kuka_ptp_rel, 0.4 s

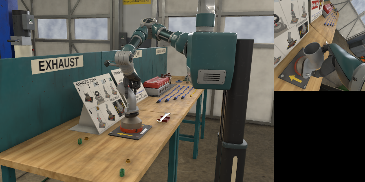R joints 116 42 -131 124 -84 96 -5, 384 -216 202, -5 5 -100, -23 -97 -4, 77, tips 15 0 124, 24 93 126, 6 92 125, -10 41 63, -22 40 56. Torso joints 801. Base. Camera 219 1088 491, 10 -98 -20, -99 -10 2

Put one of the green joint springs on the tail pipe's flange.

PTP_REL {A1 0.87, A2 0.32, A3 0.33, A4 0.24, A5 0.69, A6 0.64, A7 -0.36}
GRIP(76.2)
SET_ring({ring_x 0.1, ring_y 0.3, ring_z 3.0})
SET_little({little_x -0.4, little_y 0.1, little_z 2.5})
